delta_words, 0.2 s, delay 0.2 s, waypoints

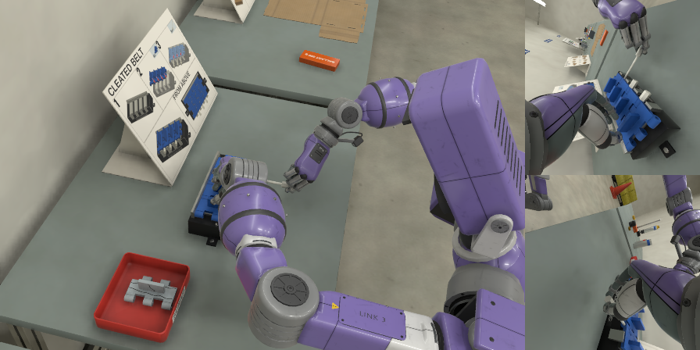R 128 939 936, -56 82 13, -22 0 -97, 3, tips 17 34 124, 22 58 126, 6 45 63, -10 43 55. L -42 886 841, -49 87 11, -23 -1 -97, 23, tips 16 -28 124, 24 -65 125, 6 -66 126, -10 -40 66. Base. Camera 1818, 5 70 72, 100 -7 0

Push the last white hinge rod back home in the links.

R left 30 up 1 away 5 tipaway 0 close 3t501520492i498477489m500500500r500500500 L right 0 cw 1 tipright 1 close 1t500500500i500500500m500501499r500500500 B501500500
